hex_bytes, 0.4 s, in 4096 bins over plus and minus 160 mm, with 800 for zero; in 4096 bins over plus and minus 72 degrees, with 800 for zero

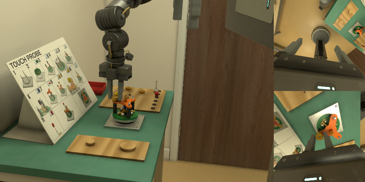R -65 498 1304, 0 100 1, 93 0 -36, 28. L 114 140 875, 0 100 0, -18 0 98, 110. Camera 592, 1 34 94, 100 -3 0

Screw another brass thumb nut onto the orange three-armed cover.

8098057B5800800804A4E8007FF800800800800000
